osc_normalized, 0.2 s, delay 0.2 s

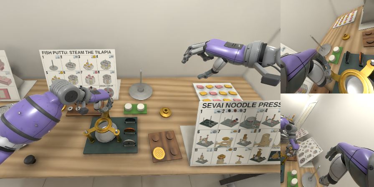R 449 -182 362, 32 38 -87, 56 66 50, 60, tips 15 10 124, 24 85 125, 7 85 125, -10 40 66. L 446 168 124, 0 1 -100, -76 65 1, 19, tips 15 -30 123, 23 -64 125, 6 -65 125, -10 -42 58. Base. Head 0 48. Camera 97 1 621, 67 0 -74, 0 -100 0

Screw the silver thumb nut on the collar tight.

[0.000, 0.000, 0.000, 0.000, 0.000, 0.000, -0.24, 0.000, 0.000, 0.000, 0.000, 0.000, 0.000, 0.000, 0.000, 0.000, 0.000, 0.000, 0.000, 0.004, -0.001, 0.000, -0.010, -0.007, -0.675, 0.91, 0.001, 0.010, 0.008, 0.000, 0.000, 0.000, 0.000, 0.000, 0.000, -0.006, -0.005, -0.004, 0.000, 0.000, 0.000, 0.000, 0.000]
